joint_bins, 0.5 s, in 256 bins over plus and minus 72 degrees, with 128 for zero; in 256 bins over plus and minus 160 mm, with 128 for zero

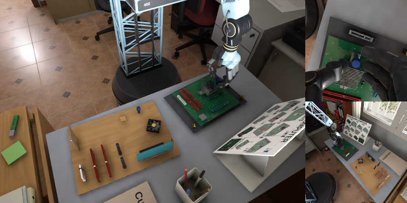R joints -8 41 0 112 0 27 -13, 662 90 825, 0 0 -100, 93 37 0, 29, tips 0 -28 176, 30 18 177, 0 24 178, -30 26 179. Torso joints 505. Camera 1147 -508 1552, -55 27 -79, 45 89 -1

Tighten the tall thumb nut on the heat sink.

128 128 128 128 128 128 128 24 128 134 128 128 120 128 128 121 128 128 119 128 128
